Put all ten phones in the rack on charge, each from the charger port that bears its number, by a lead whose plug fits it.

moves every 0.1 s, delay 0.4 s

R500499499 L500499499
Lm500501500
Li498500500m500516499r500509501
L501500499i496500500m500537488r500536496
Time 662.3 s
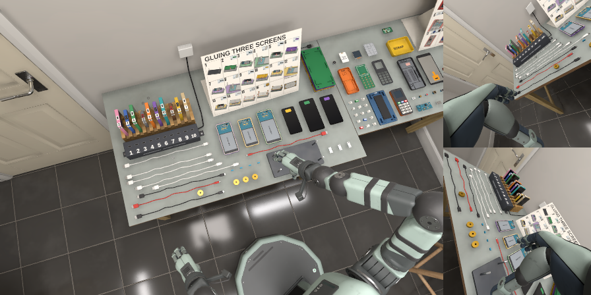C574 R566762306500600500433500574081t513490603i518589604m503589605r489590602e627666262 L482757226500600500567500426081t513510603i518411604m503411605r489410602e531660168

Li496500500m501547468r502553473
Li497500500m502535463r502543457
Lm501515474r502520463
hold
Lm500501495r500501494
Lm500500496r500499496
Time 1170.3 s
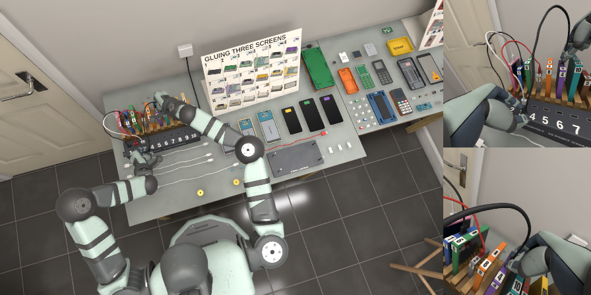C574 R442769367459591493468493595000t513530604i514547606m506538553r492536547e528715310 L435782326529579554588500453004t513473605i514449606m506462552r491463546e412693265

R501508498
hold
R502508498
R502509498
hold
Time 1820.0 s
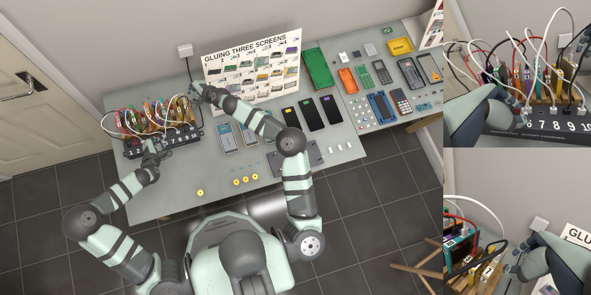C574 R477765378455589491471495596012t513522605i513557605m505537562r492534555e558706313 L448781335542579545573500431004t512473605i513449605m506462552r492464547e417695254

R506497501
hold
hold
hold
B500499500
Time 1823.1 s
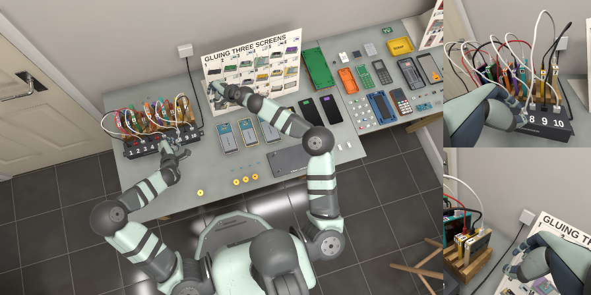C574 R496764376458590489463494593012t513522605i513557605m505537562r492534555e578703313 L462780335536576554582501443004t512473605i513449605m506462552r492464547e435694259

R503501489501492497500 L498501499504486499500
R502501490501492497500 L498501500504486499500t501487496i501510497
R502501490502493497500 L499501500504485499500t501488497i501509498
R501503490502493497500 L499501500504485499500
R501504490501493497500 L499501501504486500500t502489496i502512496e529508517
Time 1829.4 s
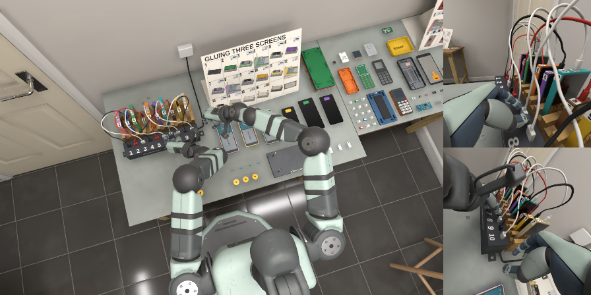C574 R496783355491598485414500551012t513522605i513557605m505537562r492534555e574705313 L455790346475559577595498533004t513472605i514449606m506462552r492464547e482712286

Lt500484494i502517493
hold
Li503516494
hold
hold
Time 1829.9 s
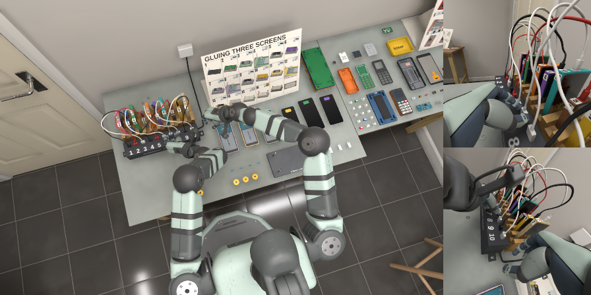C574 R496783355491598485414500551012t513522605i513557605m505537562r492534555e574705313 L455790345475559577595498533004t513472604i513449605m506462552r492464547e482712286

Lt501486496i502514495
L500501499t501492498i501509497
Li501508498
L500502499i501509497
Lt500489497i501510497
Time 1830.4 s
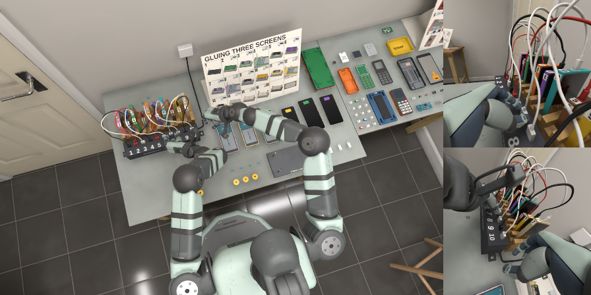C574 R496783355491598485414500551012t513522605i513557605m505537562r492534555e574705313 L455790346475559577595498533004t512472604i514449605m506462552r492464547e482712286

Lt500488496i501512496
Lt501487496i502513496
L500502499t501486495i503514495
Lt501485495i503515494
hold
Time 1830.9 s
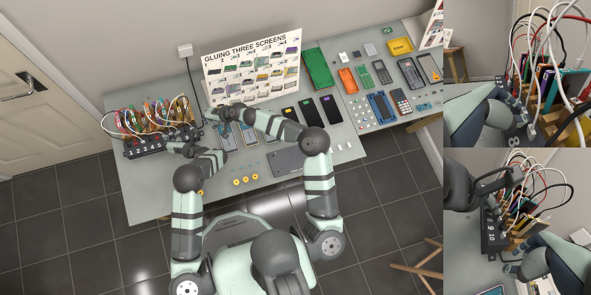C574 R496783355491598485414500552012t513522605i513557605m505537562r492534555e574705313 L455791345475559577595498533004t512472605i513449605m506462552r492464547e482713286

Lt500485495
hold
L500502499
hold
hold
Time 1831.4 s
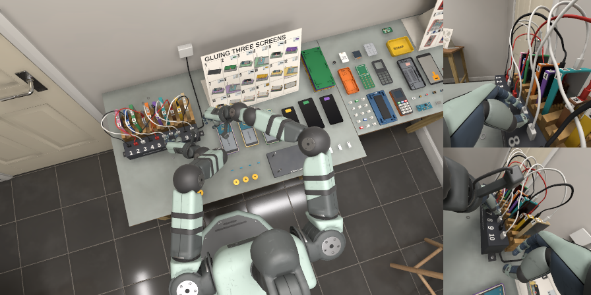C574 R496783355491598485414500551012t513522605i513557605m505537562r492534555e574705313 L455791345475559577595498533004t513472605i514449605m506462552r492464547e482713286

hold
L499502500t501480492i502520492m500500501
L499503500t502472487i504527486
L499503499t503471487
L499503499
L499504499i504527486m500500499
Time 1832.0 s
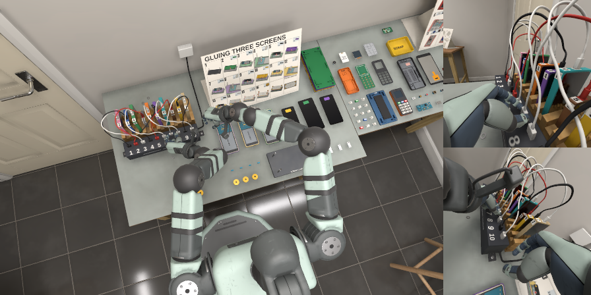C574 R496783355491598485414500551012t513522605i513557605m505537562r492534555e574705313 L456791345475558577595498533004t513472605i515449605m506462552r492464547e482713286

hold
L500504499
hold
hold
L500505499
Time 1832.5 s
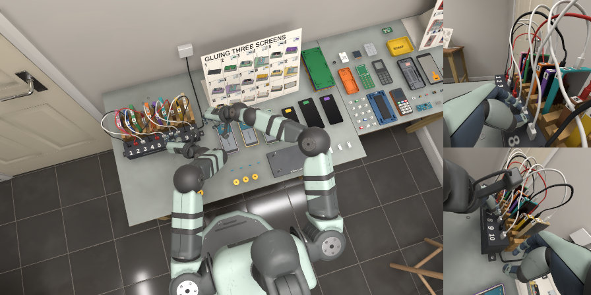C574 R496783355491598485414500551012t513522605i513557605m505537562r492534555e574705313 L455792345475558577595498533003t513472605i514450605m506462553r492464547e482713286

hold
hold
hold
Lt502470486
hold
hold
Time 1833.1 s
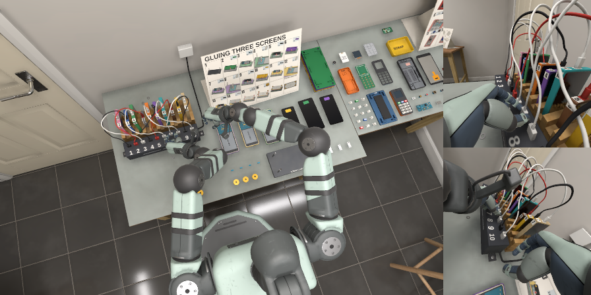C574 R496783355491598485414500551012t513522605i513557605m505537562r492534555e574705313 L455792345474558577595498533003t513472605i513450605m506462552r492464547e482714286

hold
hold
L501505500t503465481i507531481
L501506500t503464480i507532480
hold
L500507499i507533480
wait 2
L500505499
L500506499
L500506499
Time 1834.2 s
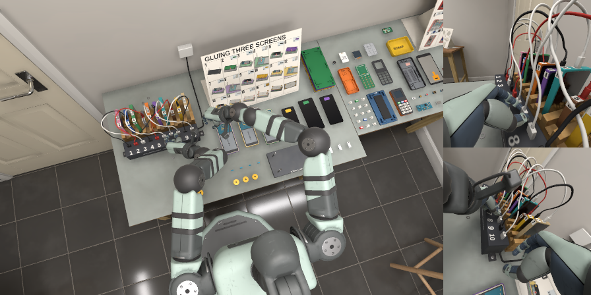C574 R496783355491598485414500551012t513522605i513557605m505537562r492534555e574705313 L455792345474558577595498533003t513471604i514450605m506462552r492464547e482714286

L500506499
L500507499
hold
hold
L500507499
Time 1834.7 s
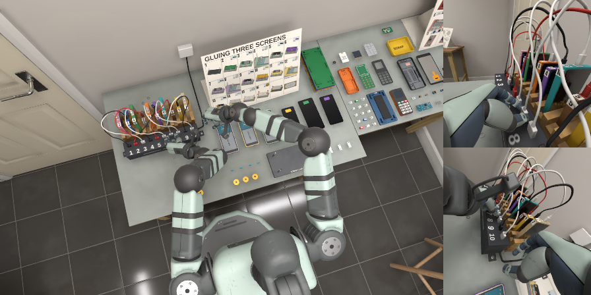C574 R496783355490598485414499551012t513522605i513557605m505537562r492534555e574705313 L455793345474558577595498533003t513471604i514450605m506462552r492464547e482715286

hold
hold
hold
L500508500
hold
L500507499
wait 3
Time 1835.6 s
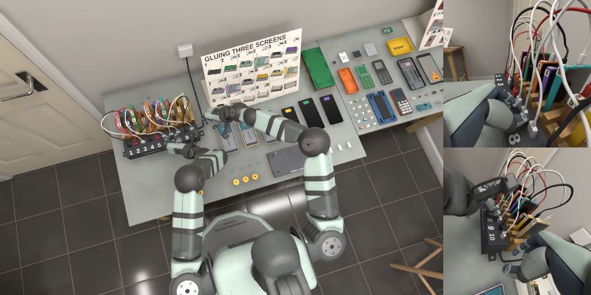C574 R496783355490598485414499551012t513522605i513557605m505537562r492534555e574705313 L455793345474558578595498533003t513471604i514450605m506462552r492464547e483715287

L500501500t501465480
Lt500472487i504526486
L500501499t500490497i501510497
L500500498t502500500i500501500
L500500499t501501500i499500500
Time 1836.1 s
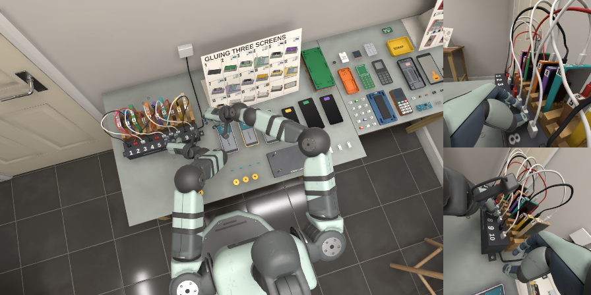C574 R496783355490598485414500551012t513522605i513557605m505537562r492534555e574705313 L455793345474558577595498533003t513471604i514450605m506462552r492464547e483715287

Li500500499
Lt500500499i500500499
Lt500503500i500498500
Lt500504500i500497500
Lt501505500
Li500499500
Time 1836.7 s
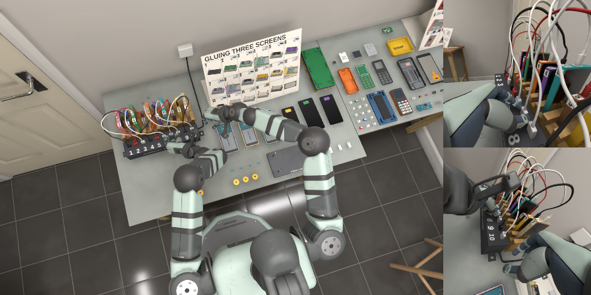C574 R496783355491598485414500551012t513522605i513557605m505537562r492534555e574705313 L455793346475559577595498533006t513473604i513447605m506462552r492464547e482714286

hold
Lt500505501
Lt500505501
L501499499t500506501
hold
L501499499
L501498497t500506501
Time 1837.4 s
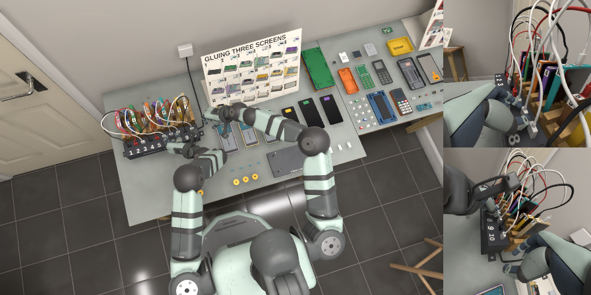C574 R496783355491598485414500551012t513522605i513557605m505537562r492534555e574705313 L455793345475559577595498533009t513475604i513446605m506462552r492464547e482714286

L502497496
L503497494t501506501i501500500
L503497493i500502500
L503496493t500505501
L502495494t500502500
L501496493t500499500m500501502r500501502
L501497493t499497500i500499500m500501505r500501504e503497499
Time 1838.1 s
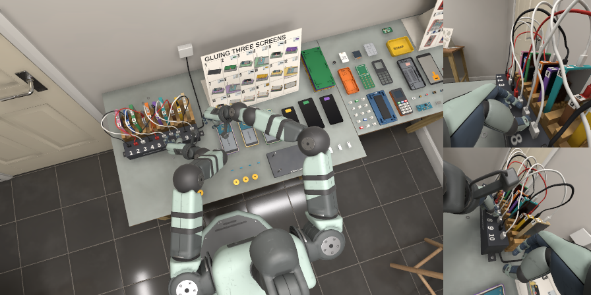C574 R495783355491598485414500551012t513522605i513557605m505537562r492534555e574705313 L456792344475559577595498533010t514476604i514445605m506462552r492464547e482713286

L501497493t499497500m500501506r500501504
L501496494t499497500i499499500m500500503r500501505
L502496494i499499500m500500502r500501504e504496499
L502497494m500500502r500501503
L502497494r500500502
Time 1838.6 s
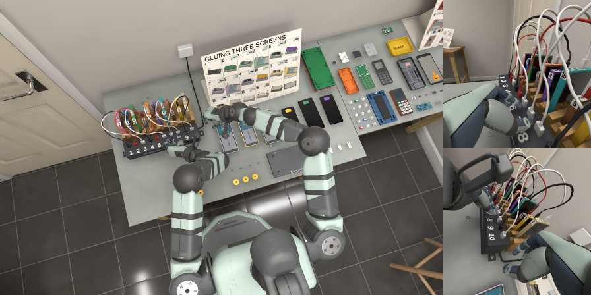C574 R496783355491598485414500552012t513522605i513557605m505537562r492534555e574705313 L457791341475559577595498532011t514479605i513446605m506463556r492465550e483710285

L501496494m500500502
L501496494m500500502
L501496494
L501496494m499500502
L501496494
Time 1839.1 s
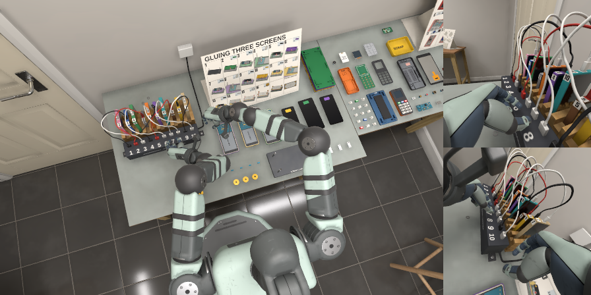C574 R496783355491598485414500551012t513522605i513557605m505537562r492534555e574705313 L458789339475559577595498532010t513477605i513445605m506464559r492466555e484709285

L501497495m500500501
hold
hold
R503495496500501500500t500499500i500501500 L500497494500502500500t500501500i500499500
R507491493500502500500t500498500i500502500 L500494488500504500500t500502500i500498500e500490496
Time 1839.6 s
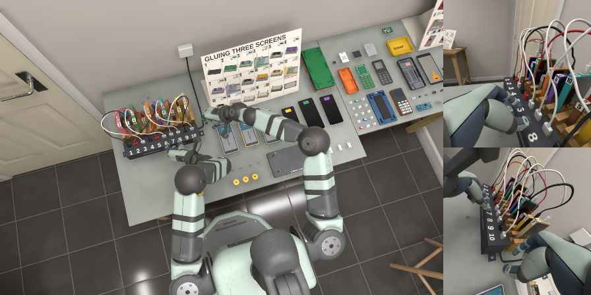C574 R496783355491598485414500551012t513522605i513557605m505537562r492534555e574705313 L458788336475559577595498533010t513476605i513445605m505464562r492466555e484706284

R511485490500503500500i500502500 L499490480500506500500t500504500i500497500e503482493
R513483487500504500500t500498500 L496486475500508500500t500501500i500499500e504477490
R515481486502505501500t500496500i500504500 L493484474500509500500t500504500i500496500
R517481484503505501500t500498500i500502500 L489484475500510500500t500501500i500499500
R517481484504505501500t500496500i500504500 L486485476500512500500t500504500i500496500
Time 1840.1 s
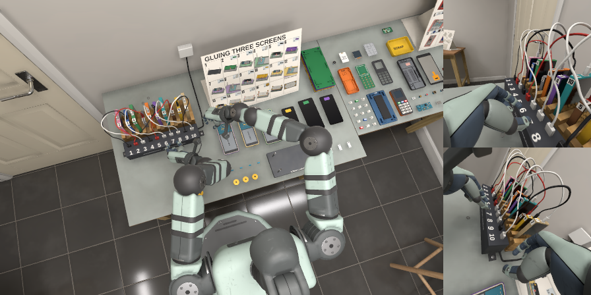C574 R497781354490598485415500553014t513521605i513558605m505537562r492534555e577701312 L459786333478559578596498529011t513478605i513443605m506464562r492466555e485702282

R516482483506505502500t500499500i500501500 L482486477500513500500t500501500i500499500
R516483482507506503500t500495500i500504500 L479487478500513500500t500504500i500496500
R516483482507506503500t500498500i500501500 L476487478500512500500t500501500i500499500
R515484481507506503500t500496500i500504500 L473487479500512500500t500504500i500496500
R513486481507505502500t500499500i500501500 L471487480500512500500t500501500i500499500
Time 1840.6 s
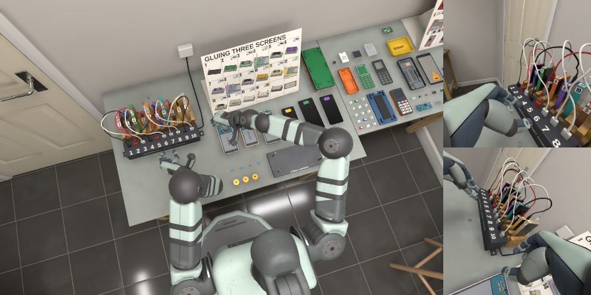C574 R505773347488599490420496559019t512517605i513561605m505537562r492534555e586693309 L455779322490559580599498513016t513481605i513440605m506464562r492466555e482692277

R510490484506504502500t500496500i500504500 L474489484500510500500t500504500i500496500
R507493487505504502500t501493500i500507500 L477492487500508500500t500507500i500494500
R506495489504503501500t501499500i500501500 L481493490500507500500t500501500i500499500e417514421
R506495490503503501500t500498500i500502500 L483494493500507500500t500502500i500498500
R506495491503502501500t500496500i500504500 L485495494500506500500t500504500i500496500
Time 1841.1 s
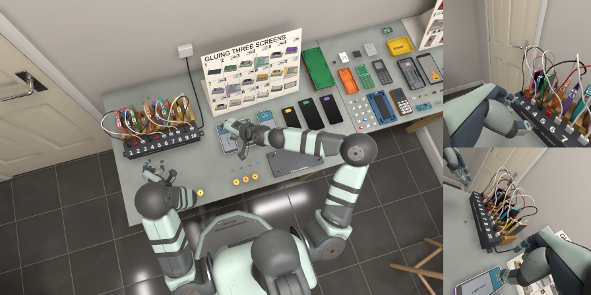C574 R513764338482598505427483566025t512513605i513565605m505537562r492534555e599684301 L442772311510559580599498489022t513485605i513436605m506464562r492466555e451681259

Rt500492500i500508500 L491497496500504500500t500508500i500492500
R503500498t500489500i500510500 Lt500511500i500490500
Rt500492500 Lt500510500i500491500
L502499501
R501499499
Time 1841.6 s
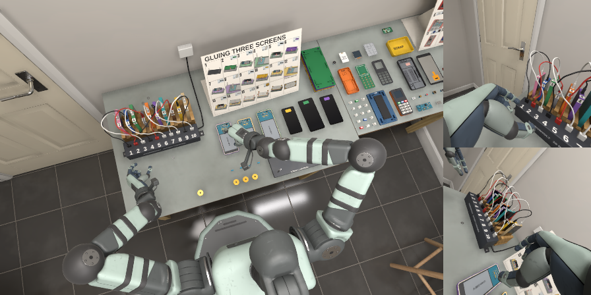C574 R516762334480597512431477569033t513509605i513570605m505537562r492534555e601682298 L432769307518558579598498479029t512489605i513431605m506464562r492466555e423689228

hold
hold
hold
hold
L502499500
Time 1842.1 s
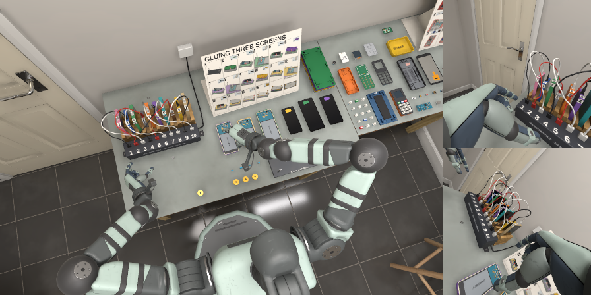C574 R516762334480597512431477569048t513498605i513580605m505537562r492534555e601682298 L432769307519559579597497478048t512502605i513420605m506464562r492466555e420692223

hold
hold
hold
hold
hold
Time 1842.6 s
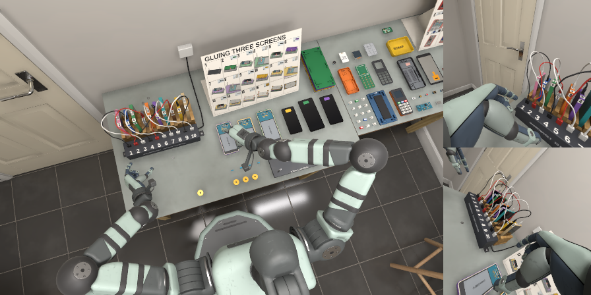C574 R516762333480597512431477569048t513498605i513580605m505537562r492534555e601682298 L432769307519559579597497478048t512502605i513420605m506464562r492466555e420691224

hold
hold
hold
hold
hold
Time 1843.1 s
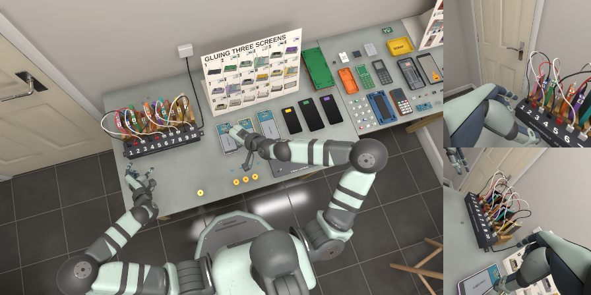C574 R516762333480597512431477569048t513498605i513580605m505537562r492534555e601682298 L432769307519559579597497478048t512502605i513420605m506464562r492466555e420691224

hold
hold
hold
hold
hold
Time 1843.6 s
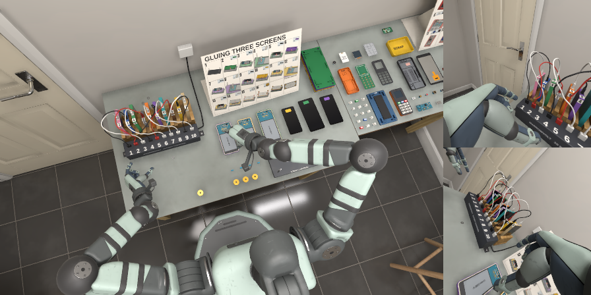C574 R516762333480597512431477569048t513498605i513580605m505537562r492534555e601682298 L432769307519559579597497478048t512502605i513420605m506464562r492466555e420691224

done
